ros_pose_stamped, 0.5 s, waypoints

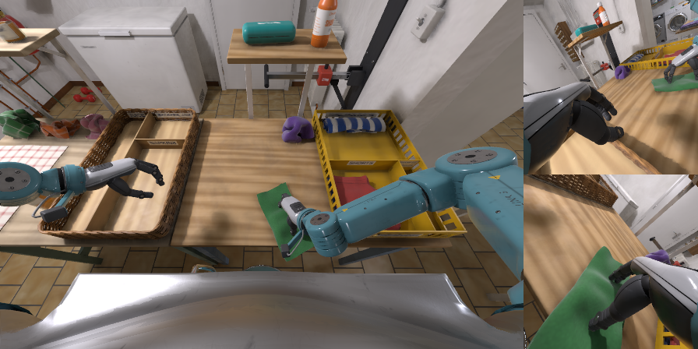R 316 -84 21, 1 1 -100, 95 31 1, 85, tips 15 -1 126, 21 96 127, 4 100 125. L 352 295 162, -2 -40 -92, -84 50 -20, 25, tips 15 -27 124, 21 -67 126, 4 -67 126. Base. Head 0 57. Camera 127 0 581, 54 0 -84, 0 -100 0
right_pose: {position: {x: 0.3160, y: -0.0838, z: 0.0213}, orientation: {x: 0.589, y: 0.808, z: 0.007, w: 0.002}}
right_gripper: {position: 0.0846}
right_thumb: {thumb_x: 0.0147, thumb_y: -0.0014, thumb_z: 0.1256}
right_index: {index_x: 0.0210, index_y: 0.0962, index_z: 0.1268}
right_middle: {middle_x: 0.0042, middle_y: 0.1004, middle_z: 0.1254}
left_pose: {position: {x: 0.3525, y: 0.2945, z: 0.1620}, orientation: {x: 0.470, y: -0.859, z: 0.174, w: 0.105}}
left_gripper: {position: 0.0246}
left_thumb: {thumb_x: 0.0148, thumb_y: -0.0271, thumb_z: 0.1243}
left_index: {index_x: 0.0209, index_y: -0.0668, index_z: 0.1256}
left_middle: {middle_x: 0.0040, middle_y: -0.0668, middle_z: 0.1255}
base: {forward: 0.0000, left: 0.0000, turn_left: 0.000}
head: {pan: 0.001, tilt: 1.000}

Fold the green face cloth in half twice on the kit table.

right_pose: {position: {x: 0.3162, y: -0.0844, z: 0.0447}, orientation: {x: 0.596, y: 0.803, z: 0.003, w: 0.005}}
right_gripper: {position: 0.0836}
right_thumb: {thumb_x: 0.0148, thumb_y: -0.0019, thumb_z: 0.1257}
right_index: {index_x: 0.0211, index_y: 0.0952, index_z: 0.1258}
right_middle: {middle_x: 0.0041, middle_y: 0.0993, middle_z: 0.1256}
left_pose: {position: {x: 0.3527, y: 0.2945, z: 0.1618}, orientation: {x: 0.470, y: -0.859, z: 0.174, w: 0.105}}
left_gripper: {position: 0.0244}
left_thumb: {thumb_x: 0.0149, thumb_y: -0.0276, thumb_z: 0.1243}
left_middle: {middle_x: 0.0040, middle_y: -0.0660, middle_z: 0.1255}
base: {forward: 0.0000, left: -0.0001, turn_left: 0.000}
